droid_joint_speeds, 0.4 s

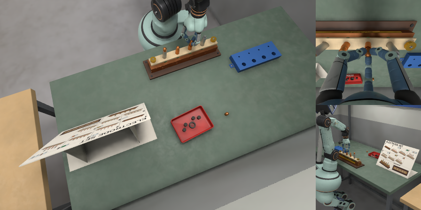R joints -26 -31 140 -7 58 -41, 182 80 128, 5 1 -100, 35 94 3, 10, tips 0 -13 146, 10 6 146, -12 7 146. Torso joints 166. Base. Camera 670 -168 760, -30 4 -95, 19 98 -2

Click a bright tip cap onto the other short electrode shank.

[0.01, 0.03, 0.03, 0.00, -0.06, 0.00, 1.00, 0.000, 0.000, 0.000, 0.000, 0.000, 0.000, 0.000, 0.000, 0.000, 0.000, 0.000, 0.000, 0.000]
